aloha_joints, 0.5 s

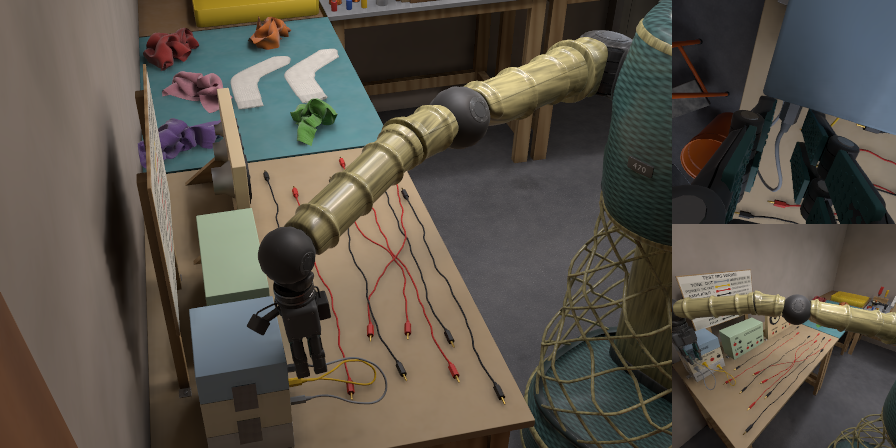R joints 101 -5 37 21 -33 -89 41, 1027 -33 190, -9 3 -100, -41 -91 1, 25. Torso joints 622. Base. Camera 1554 804 1193, -47 -66 -59, -80 60 -3
[1.763, -0.080, 0.653, 0.362, -0.575, -1.552, 0.709, 0.22, 0.622, 0.000, 0.000, 0.000]

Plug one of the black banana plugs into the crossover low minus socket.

[1.870, -0.021, 0.653, 0.589, -0.574, -1.462, 0.744, 0.36, 0.622, 0.000, 0.000, 0.000]
